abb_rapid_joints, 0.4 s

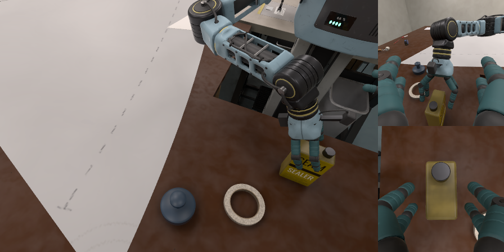R joints 71 35 -73 100 91 -72 60, 471 -11 892, -1 50 -86, 100 0 -1, 76, tips 19 -46 131, 19 47 132, -19 47 132, -19 -47 132. L joints 16 24 -4 128 -91 69 -126, 436 52 1061, 27 -95 -13, -96 -26 -5, 112, tips 19 66 131, 19 -66 131, -19 -66 131, -19 66 131. Torso joints 630. Camera 862 -184 1363, -56 -22 -80, -41 91 4
T_ROB_R: MoveAbsJ [71.2,35.4,-73.2,99.5,90.9,-71.6,59.6], vmax, fine, tool0;
T_ROB_R: g_MoveTo 76.2;
T_ROB_R: Set_thumb [18.6,-45.9,131.1];
T_ROB_R: Set_index [18.6,46.6,131.6];
T_ROB_R: Set_middle [-18.6,46.5,131.6];
T_ROB_R: Set_ring [-18.6,-46.5,131.6];
T_ROB_L: MoveAbsJ [15.7,24.4,-4.3,127.9,-90.6,68.7,-125.9], vmax, fine, tool0;
T_ROB_L: g_MoveTo 111.7;
T_ROB_L: Set_thumb [18.6,66.1,131.0];
T_ROB_L: Set_index [18.6,-66.2,131.0];
T_ROB_L: Set_middle [-18.6,-66.2,131.0];
T_ROB_L: Set_ring [-18.6,66.2,131.0];
Set_torso [629.8];

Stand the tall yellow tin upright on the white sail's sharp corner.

T_ROB_R: MoveAbsJ [69.4,33.4,-74.6,98.2,88.3,-69.3,59.8], vmax, fine, tool0;
T_ROB_R: g_MoveTo 80.0;
T_ROB_R: Set_thumb [18.6,-47.9,131.1];
T_ROB_R: Set_index [18.6,48.6,131.6];
T_ROB_R: Set_middle [-18.6,48.5,131.6];
T_ROB_R: Set_ring [-18.6,-48.5,131.6];
